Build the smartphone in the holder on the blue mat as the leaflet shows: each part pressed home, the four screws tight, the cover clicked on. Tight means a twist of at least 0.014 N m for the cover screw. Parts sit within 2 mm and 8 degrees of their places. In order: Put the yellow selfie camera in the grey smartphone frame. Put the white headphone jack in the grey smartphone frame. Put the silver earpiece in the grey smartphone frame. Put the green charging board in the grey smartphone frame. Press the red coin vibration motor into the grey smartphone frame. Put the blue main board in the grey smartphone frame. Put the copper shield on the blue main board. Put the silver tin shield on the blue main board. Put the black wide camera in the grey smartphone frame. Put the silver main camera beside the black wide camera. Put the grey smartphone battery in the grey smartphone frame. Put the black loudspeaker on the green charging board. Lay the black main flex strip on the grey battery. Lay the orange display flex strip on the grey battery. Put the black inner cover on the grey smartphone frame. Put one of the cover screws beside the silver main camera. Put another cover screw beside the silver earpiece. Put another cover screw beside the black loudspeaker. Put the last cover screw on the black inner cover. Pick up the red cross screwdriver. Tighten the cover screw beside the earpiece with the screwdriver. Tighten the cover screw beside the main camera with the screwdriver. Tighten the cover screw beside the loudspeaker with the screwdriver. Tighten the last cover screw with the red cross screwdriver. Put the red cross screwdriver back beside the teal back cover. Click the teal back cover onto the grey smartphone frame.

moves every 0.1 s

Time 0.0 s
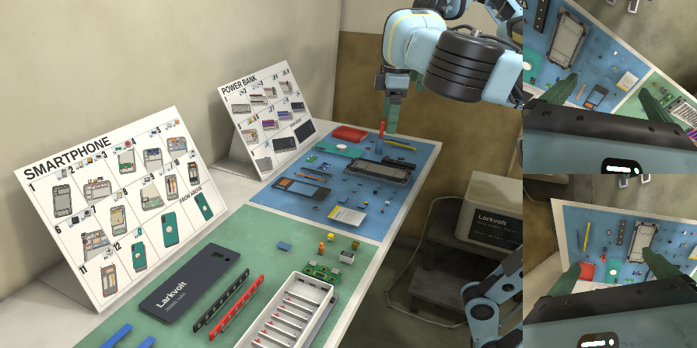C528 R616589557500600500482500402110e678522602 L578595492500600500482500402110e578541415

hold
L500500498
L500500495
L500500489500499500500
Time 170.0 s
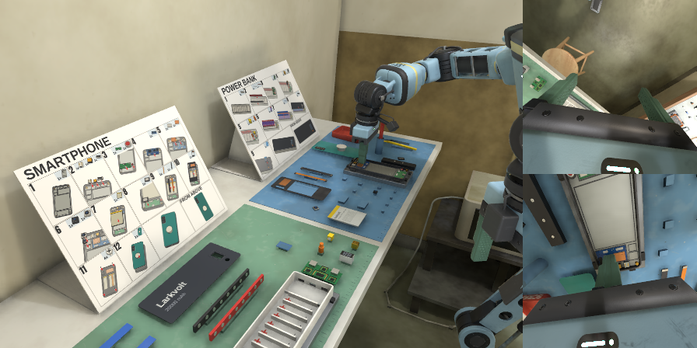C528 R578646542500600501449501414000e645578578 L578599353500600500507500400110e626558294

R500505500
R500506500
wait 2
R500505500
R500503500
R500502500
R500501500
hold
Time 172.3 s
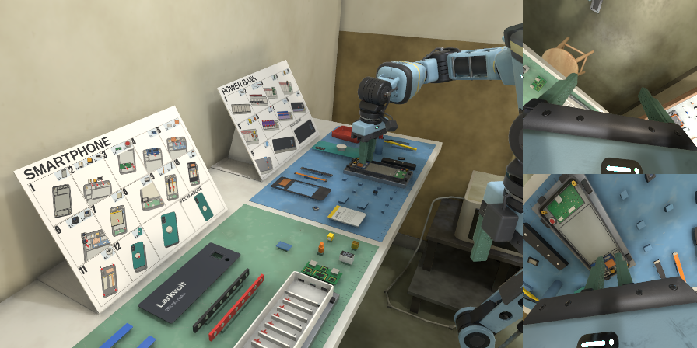C528 R579641533500600500421500438020e642579577 L578599353500600500507500400110e626558294

R500500487500516499500
R500500487500516500500
R501500486500516500500
R501500486500516500500
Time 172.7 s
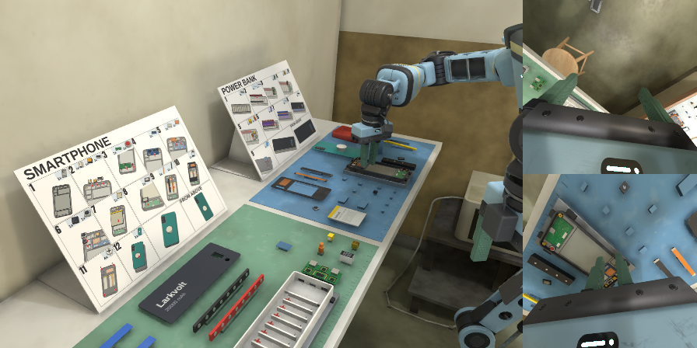C528 R579641527500600500409501460020e639581575 L578599353500600500507500400110e626558294

R500500486500516500500
R500500485500516500500
R500500485500516500500
R500500486500516500500
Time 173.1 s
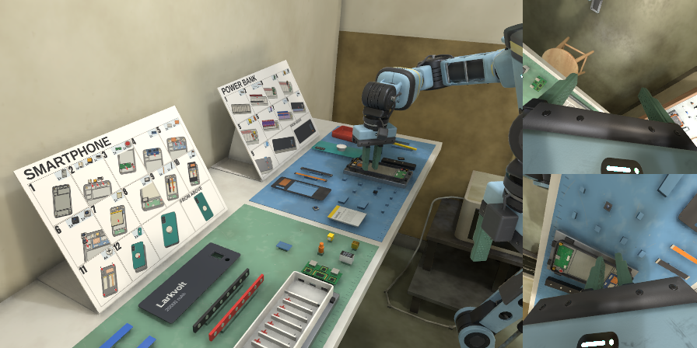C528 R579641521501600500401501483020e635584573 L578599353500600500507500400110e626558294

R500500486500516500500
R500500486500516500500
R500500487500516500500e492502495
R500500486500516500500
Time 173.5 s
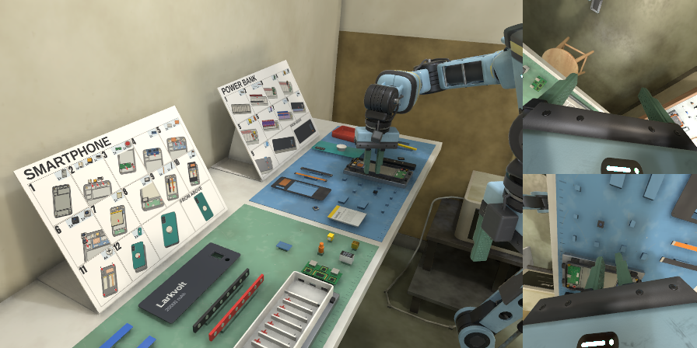C528 R579641515501600500400501507020e632586571 L578599353500600500507500400110e626558294

R501500486500517500500
R501501485500516500500
R500500486500516500500
R500501486500516500500
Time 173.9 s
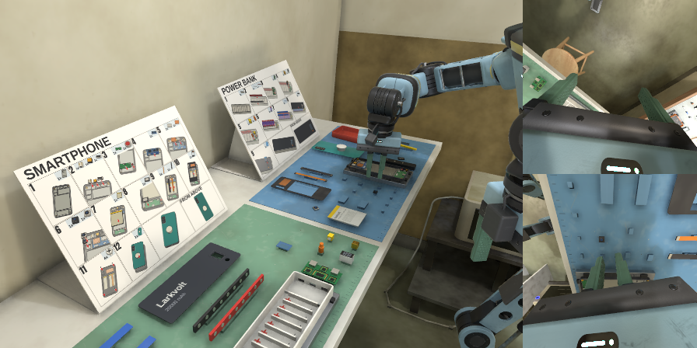C528 R579641508501600500405501532020e628589568 L578599353500600500507500400110e626558294

R501503486500515500500
R501505487500512500500
R501507489500509500500
R500509493500505500500
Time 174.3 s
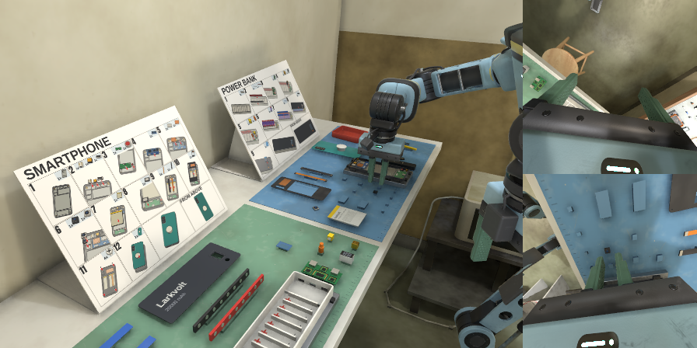C528 R579643503501600500413500549020e626592564 L578599353500600500507500400110e626558294

R500510497
R500509500
R500507500
R500505500
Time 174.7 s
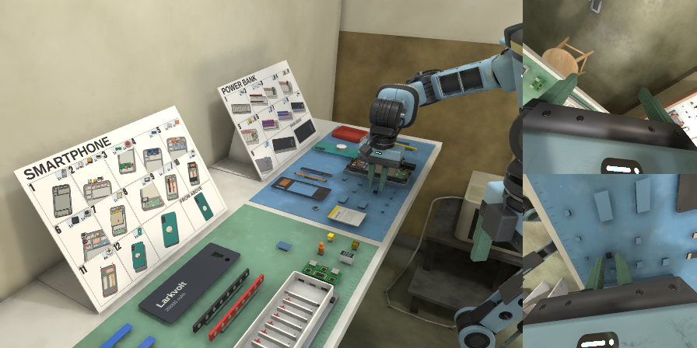C528 R579646502501600500414501551020e626594564 L578599353500600500507500400110e626558294

R500503500
hold
hold
R500501500
hold
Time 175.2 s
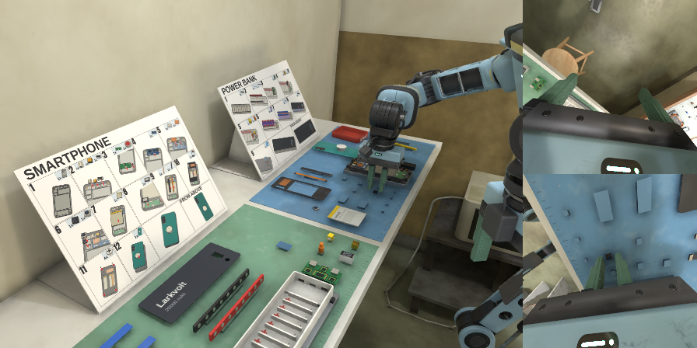C528 R579647502501600500414501551020e626594564 L578599353500600500507500400110e626558294

R501502499
R501503499
R501503500
R501502500500500501500
